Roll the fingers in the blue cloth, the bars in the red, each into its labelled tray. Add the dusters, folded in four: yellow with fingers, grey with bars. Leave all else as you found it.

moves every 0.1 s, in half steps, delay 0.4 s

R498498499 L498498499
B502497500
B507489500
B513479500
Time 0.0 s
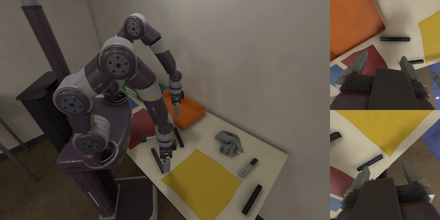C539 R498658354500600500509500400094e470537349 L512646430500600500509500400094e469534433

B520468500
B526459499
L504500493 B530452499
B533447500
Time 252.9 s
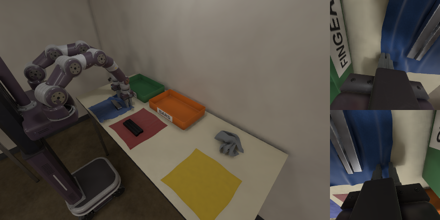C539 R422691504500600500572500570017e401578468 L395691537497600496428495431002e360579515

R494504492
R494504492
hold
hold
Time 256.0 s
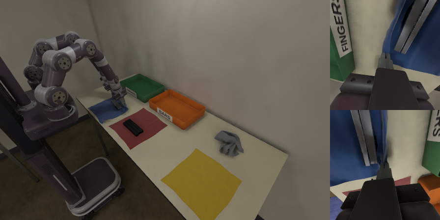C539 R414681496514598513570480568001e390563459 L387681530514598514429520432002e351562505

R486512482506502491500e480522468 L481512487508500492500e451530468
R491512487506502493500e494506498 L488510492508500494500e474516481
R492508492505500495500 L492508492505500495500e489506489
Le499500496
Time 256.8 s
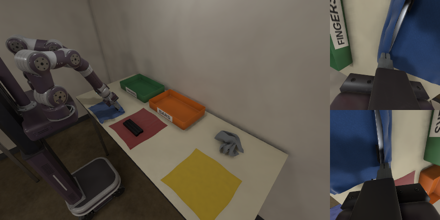C539 R406684488528592526566462564001e378569442 L380684523528592527433538436002e332570491

hold
hold
R493500494502500499500 L493500494
R490502491 L490502491502500499500
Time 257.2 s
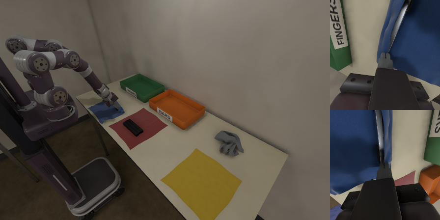C539 R406684488528592527566461564001e377570442 L379684522529592527433539436002e332571491

R490500491503500497500 L488502491503500497500
R492500490501500498515 L490500491503500497514e506494500
R495498495501500498507 L494500492501500498507
R497498495501500498495 L498498493501500498496
R495498495e500494506 L495498495
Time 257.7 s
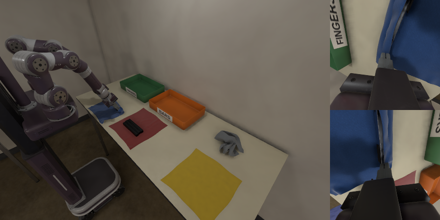C539 R405684487528592528566461564001e376570440 L379684521529592527433539437002e331571490

R493498494e503494505 L495496497500500500505
R488498491499500502500e499492504 L488498491498500501500
R483498485497500503504 L483500485497500503500
R479498480497500505500 L479500480497500505500
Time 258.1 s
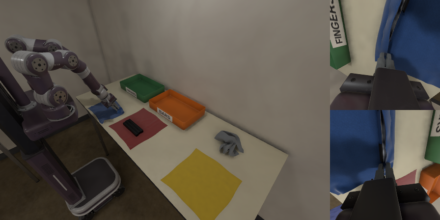C539 R404684486530591528565459564012e376570440 L377684520530591528434541437012e331570490

R477496479497500505506 L477498477497500505508
R477486477494500509500 L475486477492500506500
R477474477489500511506 L477474479489500510506
R479464480486500513500 L476466481488500513500
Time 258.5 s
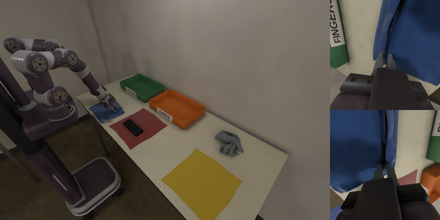C539 R401684484528592527566461564016e375568440 L375684518529592527433539436014e331568489

R479462480486500513500 L477464479488500515500
R479470478488500513500 L474470474486500515500
R479478478488500513500 L469478469486500515500
R479482478486500515500 L466482466488500515500
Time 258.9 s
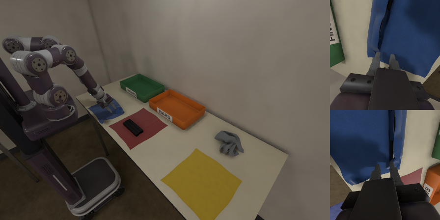C539 R396680479522595522568469566028e376559443 L370681513524595521431532435028e333560490

R479486480486500515505 L466484466488500513505
R481490485486500513500 L472488472486500513500
R485494488486500513500 L477494477486500513497
R492500492492500508497 L487498488491500510500
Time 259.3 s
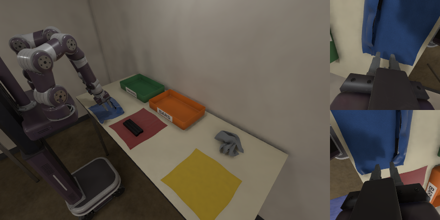C539 R392674475513598513571481568028e378550450 L364675508514598512429518432028e339550492

L495500495
hold
hold
hold
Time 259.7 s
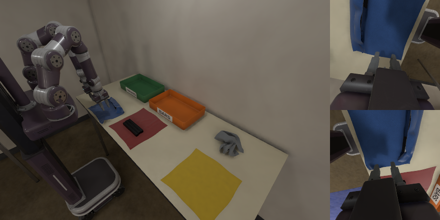C539 R389672472505600505572493570033e381546457 L359672503506600505428507431030e344547495

hold
hold
R499498498
R495500495 L497500497
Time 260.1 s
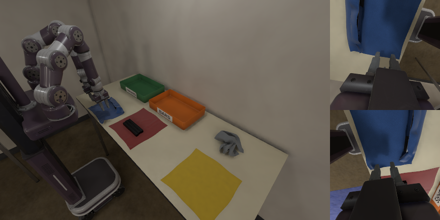C539 R389672472504600504572495570030e382546459 L359672502504600503428505431030e346546495

R484508490499500502500 L489508489
R473516484497500503503 L482516481498500501503
R467520483497500503500 L479522478497500503500
R469522483497500503497 L480522480497500503495
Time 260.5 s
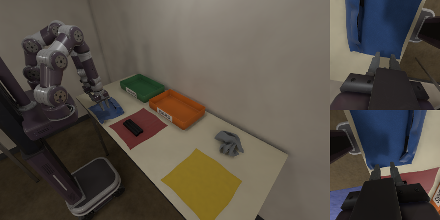C539 R389672472504600503572495570030e382547459 L359673503504600503428505431030e346547496

R475522485497500503500 L482522483497500503500
R479522486497500503500 L483522485497500503500
R480524488 L485526488
R484528491 L489528489
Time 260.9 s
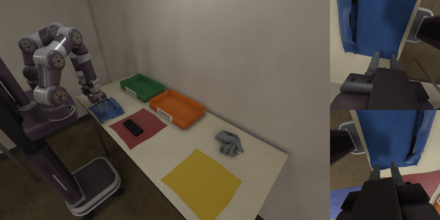C539 R384676470502600502572497570033e380549458 L356676500503600502428503431033e344550494

R486530492 L490526489
R486528492 L490526489
R489524493 L492522490
R493516496 L496516493
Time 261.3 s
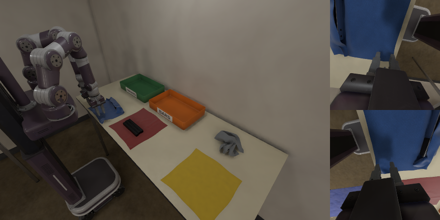C539 R379682467500600500572500570028e376556458 L353682497500600500428500431028e344556493

hold
R498500499
L498498499
hold
